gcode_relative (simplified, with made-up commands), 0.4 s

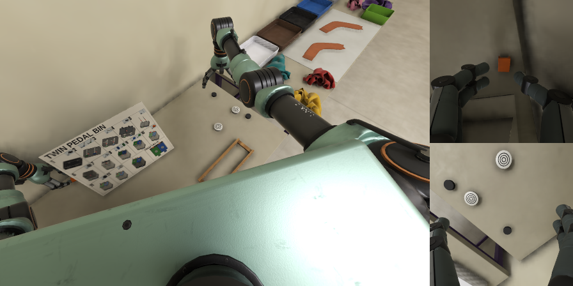R 664 -200 228, -12 3 -99, 19 98 1, 126, tips 0 -84 140, 12 82 142, -12 83 141. L 444 653 62, 2 0 -100, 98 21 2, 35, tips 0 27 145, 12 -25 147, -12 -25 147. Base. Camera 113 -15 772, 40 -12 -91, -27 -96 0

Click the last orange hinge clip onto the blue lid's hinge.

T1 G91 G1 X-0.3 Y-0.3 Z-6.1
T2 G91 G1 X-0.1 Y0.8 Z-5.9 A0.0 B0.0 C0.0 S35.1
